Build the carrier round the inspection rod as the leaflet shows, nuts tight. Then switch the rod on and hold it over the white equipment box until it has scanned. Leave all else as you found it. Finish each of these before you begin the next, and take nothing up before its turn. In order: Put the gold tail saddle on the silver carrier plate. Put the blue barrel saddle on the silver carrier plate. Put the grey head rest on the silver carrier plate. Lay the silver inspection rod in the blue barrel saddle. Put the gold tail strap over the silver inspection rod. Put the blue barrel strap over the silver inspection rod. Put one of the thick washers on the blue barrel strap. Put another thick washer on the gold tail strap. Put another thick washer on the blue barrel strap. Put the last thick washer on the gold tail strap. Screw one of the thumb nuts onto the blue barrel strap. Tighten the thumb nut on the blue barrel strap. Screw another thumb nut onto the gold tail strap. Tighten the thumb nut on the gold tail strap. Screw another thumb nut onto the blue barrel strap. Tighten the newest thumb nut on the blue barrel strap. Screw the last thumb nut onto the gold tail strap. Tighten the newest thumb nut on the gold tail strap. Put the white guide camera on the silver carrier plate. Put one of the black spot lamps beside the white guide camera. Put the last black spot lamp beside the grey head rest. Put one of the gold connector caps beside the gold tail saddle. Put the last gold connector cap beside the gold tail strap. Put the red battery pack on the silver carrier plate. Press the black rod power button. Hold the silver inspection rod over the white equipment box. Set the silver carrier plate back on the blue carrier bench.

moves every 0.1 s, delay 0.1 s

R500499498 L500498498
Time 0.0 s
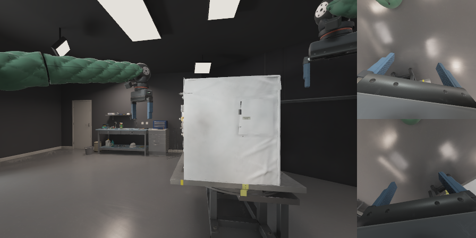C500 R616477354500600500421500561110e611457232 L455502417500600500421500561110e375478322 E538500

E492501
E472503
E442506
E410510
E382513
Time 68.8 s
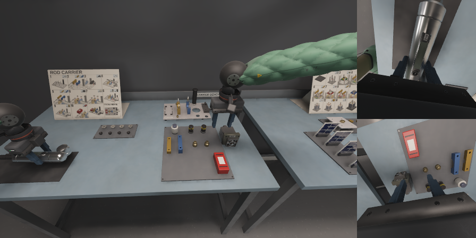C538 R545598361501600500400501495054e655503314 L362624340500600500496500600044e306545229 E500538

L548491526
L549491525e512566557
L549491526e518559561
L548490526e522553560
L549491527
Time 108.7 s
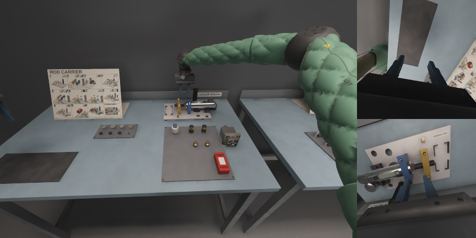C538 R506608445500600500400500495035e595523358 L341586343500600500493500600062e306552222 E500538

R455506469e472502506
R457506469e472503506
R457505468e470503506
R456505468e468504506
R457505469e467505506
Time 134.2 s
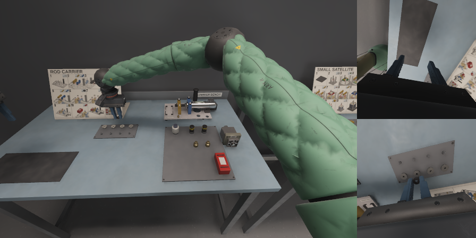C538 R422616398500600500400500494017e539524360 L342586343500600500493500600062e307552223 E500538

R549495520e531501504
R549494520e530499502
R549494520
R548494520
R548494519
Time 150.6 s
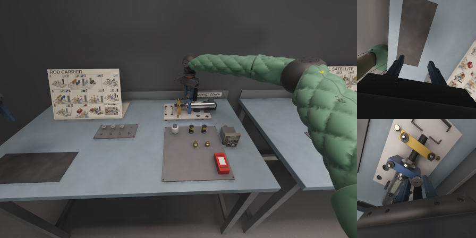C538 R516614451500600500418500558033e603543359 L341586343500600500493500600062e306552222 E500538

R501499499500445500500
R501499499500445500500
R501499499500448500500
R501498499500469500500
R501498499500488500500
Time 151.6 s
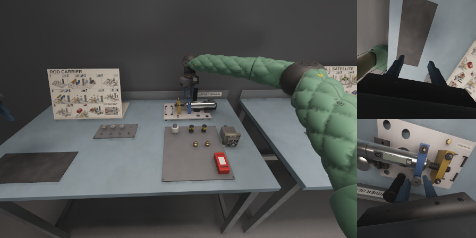C538 R516614451500600500413500450033e604546359 L341586343500600500493500600062e306552222 E500538

R501499499500542500500
R501499499500551500500
R501499499500553500500e490500503
R501499499500554500500
R501499499501554500500
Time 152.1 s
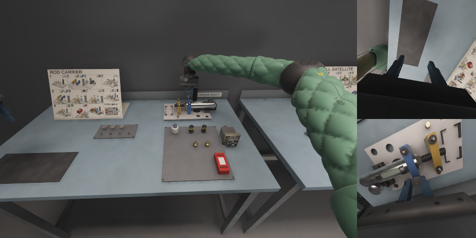C538 R516614451500600500402500518024e603545359 L341586343500600500493500600062e306552222 E500538

R501499499501554500500e490498503
R501499499500553500500
R501499499500553500500
R501499499501553500500
R501499499500554500500e490497502
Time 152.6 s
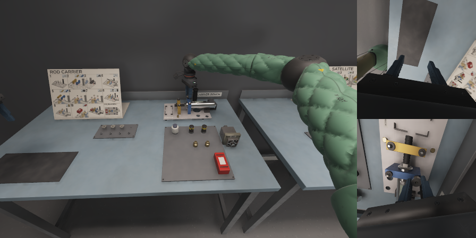C538 R516614452500600500463500593024e602542359 L341586343500600500493500600062e306552223 E500538

R501499499500554501500
R501499499501553500500
R501499498500555500500
R501499498500555500500
R501499498500556500500e490496502
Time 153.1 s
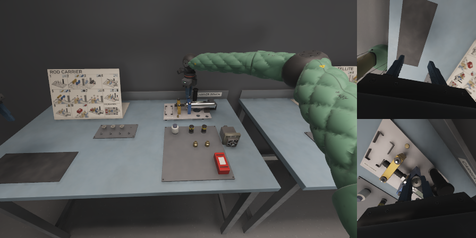C538 R516614452500600500560500580023e602539359 L341586343500600500493500600062e306552223 E500538

R501499498500556500500
R501499498500556500500
R501499498500556500500
R501499498500555500500e487497504
R501499498500557500500
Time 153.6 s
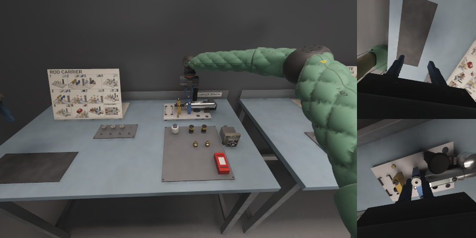C538 R516614452500600500599500489023e601534359 L341586343500600500493500600062e306552222 E500538

R501499498500556500500
R501499498500555500500
R501499498500555500500e486495503
R501499498500557500500
R501499498500555500500
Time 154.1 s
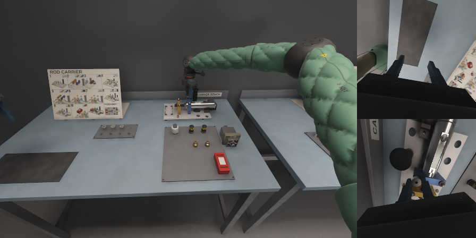C538 R516614452500600500538500408023e599529358 L341586343500600500493500600062e306552222 E500538

R501499498500556500500
R501499499500550500510
R501499499500529500500e487499503
R501499499500501500500
R501499499500474500500
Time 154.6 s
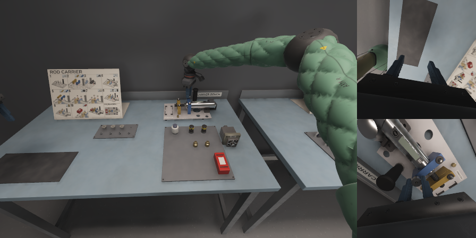C538 R516614452500600500454500411027e596524358 L341586343500600500493500600062e306552223 E500538

R501499499500454500500
R501499498500446500500
R501498499500444500500
R501498499500444500500
R501498498500444500500e495513504
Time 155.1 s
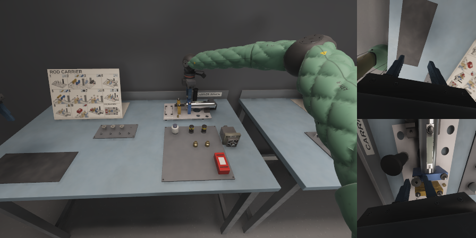C538 R516614451500600500530500404033e598529358 L341586343500600500493500600062e306552222 E500538

R501498499500446500500
R501498499500446500500
R501499499500444500500
R501499499500445501500
R501499499500445501500e494512504
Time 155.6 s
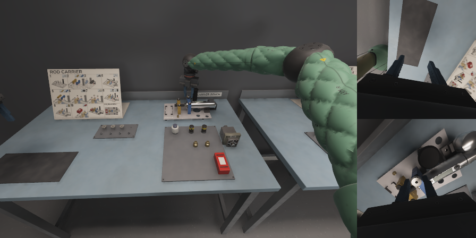C538 R516614451501600500598499478033e600534359 L341586343500600500493500600062e306552222 E500538

R502499499500444500500
R501498498501445500500
R501499498500446500500
R501498499500445500500
R500498499500445500500
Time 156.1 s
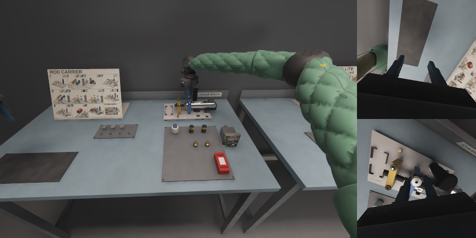C538 R516614451500600500568500573033e602538359 L341586343500600500493500600062e306552222 E500538

R501499499500444500500e491508504
R501499499500444500500
R501498499500444500500
R501499498500445500500
R501498499500444500500
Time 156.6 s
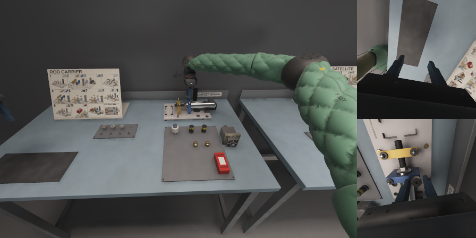C538 R516614451500600500472500596033e603541359 L341586343500600500493500600062e306552222 E500538

R501498499500445500500
R501499499500445500500e491508504
R501499499500444500500
R501498499500445500500
R501498499500446500500
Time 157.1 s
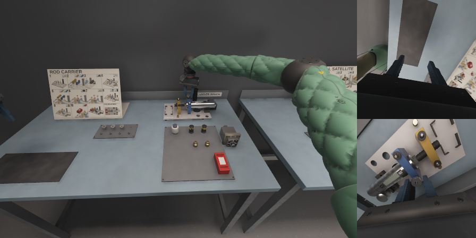C538 R516614451500600500403500523033e603544359 L341586343500600500493500600062e306552222 E500538

R501498499500446500500
R501499499500464500500
R501499498500485500500
hold
R501498499500500500500
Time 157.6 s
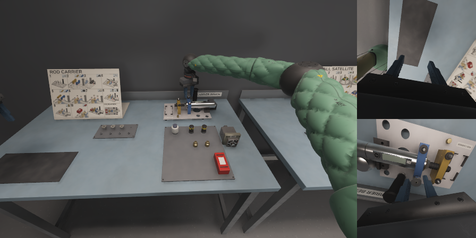C538 R516614451500600500413500451033e604547359 L341586343500600500493500600062e306552222 E500538

hold
R501499499500500500467
R501499499500499500500
hold
R501499498500515500500e490498503
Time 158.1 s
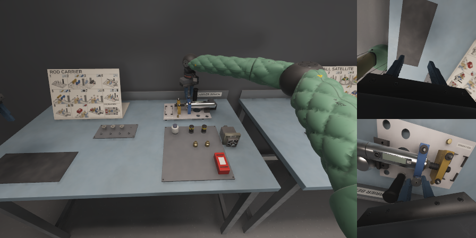C538 R516614452500600500413500451023e604547359 L341586343500600500493500600062e306552222 E500538

R501499498500537500500
R501499498500550500500
R501499498500553500500
R501499498500554500500
R501499498500554500500
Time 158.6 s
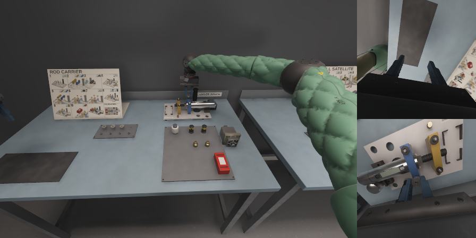C538 R516614451500600500401500514022e603544359 L341586343500600500493500600062e306552222 E500538

R501499498500554500500
R501499498500554500500e489496503
R501499498500554500500
R501499498500555500500
R500499498500554500500
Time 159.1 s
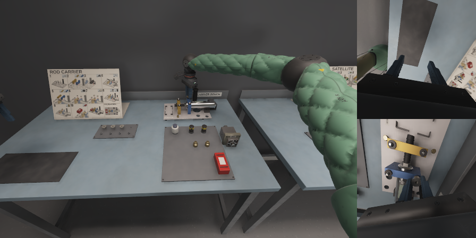C538 R516614452500600500459500591022e603541359 L341586343500600500493500600062e306552222 E500538

R500499499500554500500
R501499499500554500500
R501499499500555500500e489497503
R501499499500555500500
R501499499500555500500
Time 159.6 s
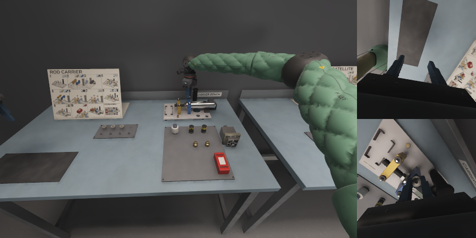C538 R516614452500600500556500583022e602539359 L341586343500600500493500600062e306552223 E500538

R501499499500556500500
R501499499500556500500
R501499499500556500500e487494503
R501499499500556500500
R501499499500555500500
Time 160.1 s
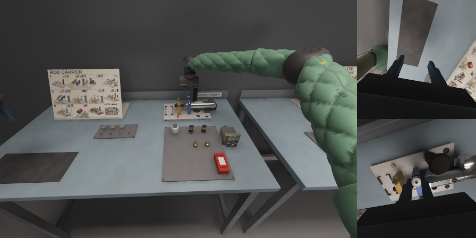C538 R516614452500600500600500492022e601535359 L341586343500600500493500600062e306552223 E500538

R501499499500557500500
R501499499500556500500
R501499499500555500500
R501499499500555500500
R501499499500555500500e485494503
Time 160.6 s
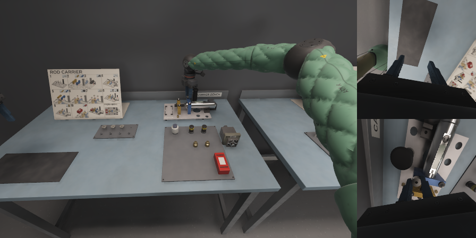C538 R516614452500600500542500409022e599530358 L341586343500600500493500600062e306552223 E500538

R501499499500556500500
R501499499500553500511
R501499498500534500500
R501499498500507500500
R502498499500479500500
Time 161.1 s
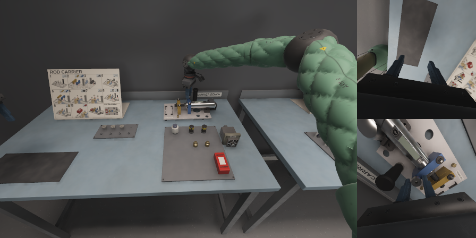C538 R516614452500600500454500411033e596525358 L341586343500600500493500600062e306552223 E500538

R502498499500456500500
R502499499500447500500
R501498499500445500500
R500498499500444500500e494515505
R500499498500445500500
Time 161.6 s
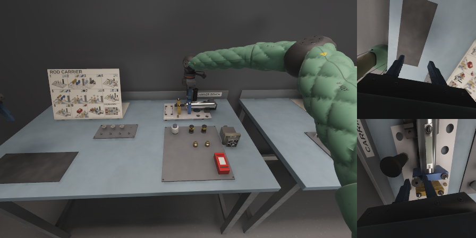C538 R516614452500600500526500403033e599530358 L341586343500600500493500600062e306552222 E500538

R501498499500445500500
R501499499500445500500
R501498499500445500500e493512504
R501499499500445500500
R501498499501444500500
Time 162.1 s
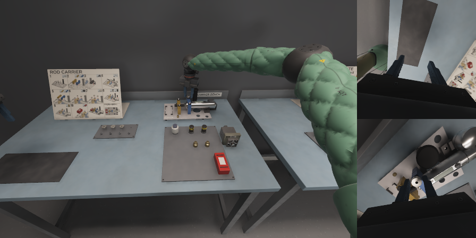C538 R516614451500600499596500473033e600534359 L341586343500600500493500600062e306552222 E500538

R502499498500444501500
R502499498500445500500
R501499499500445500500e492511504
R500498499500444500500
R500498499500444500500
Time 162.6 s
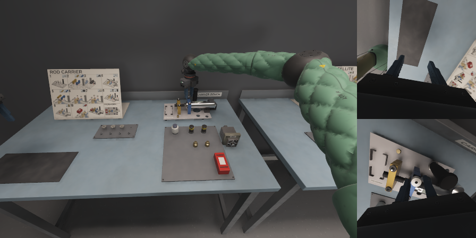C538 R516614451500600500572500570033e602539359 L341586343500600500493500600062e306552222 E500538

R501499499500444500500
R501499499500446500500e493510503
R501499499500446500500
R501498499500445500500
R501498499500445500500
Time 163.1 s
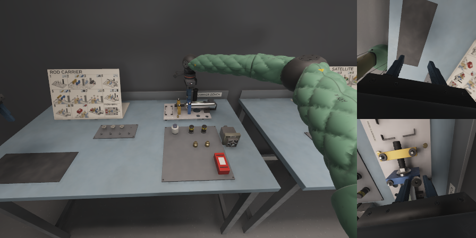C538 R516615451500600500476500597033e603542359 L341586343500600500493500600062e306552222 E500538

R501499498500445500500e493509503
R501499498500444500500
R501498499500445500500
R501498499500445500500
R501499499500444500500e490506504
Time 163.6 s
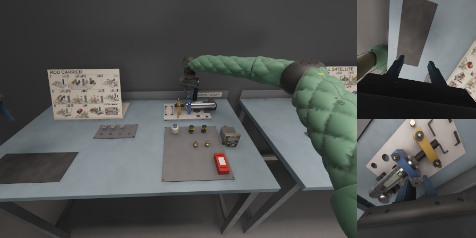C538 R516615451500600500404500528033e604545359 L341586343500600500493500600062e306552222 E500538

R501499499500445500500
R501498499500459500500
R501498499500481500500
hold
hold
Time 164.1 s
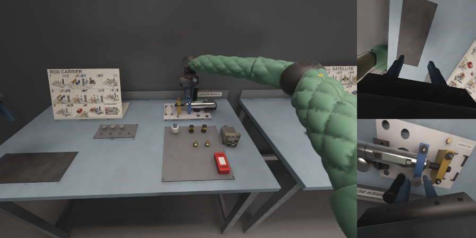C538 R516614451500600500413500451033e604546359 L341585343500600500493500600062e306552222 E500538

R501499499500499500467
R501499499500501500500
R501498498500520500500
R501498498500541500500
R501498498500551500500
